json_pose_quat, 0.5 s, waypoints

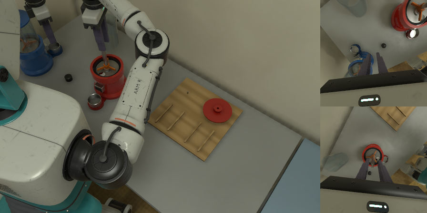R 515 19 256, 0 0 -100, -99 -16 0, 34. L 537 271 186, 0 0 -100, -65 -76 0, 22. Base. Camera -147 -428 996, 53 19 -83, 33 -94 0
{"right": {"position": [0.515, 0.019, 0.256], "rotation": [0.001, 0.760, -0.650, 0.002], "gripper": 0.034}, "left": {"position": [0.537, 0.271, 0.186], "rotation": [0.002, -0.937, 0.348, 0.000], "gripper": 0.022}, "base": [0.000, 0.000, 0.000]}

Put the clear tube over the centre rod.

{"right": {"position": [0.506, -0.064, 0.254], "rotation": [0.002, 0.773, -0.635, -0.002]}}
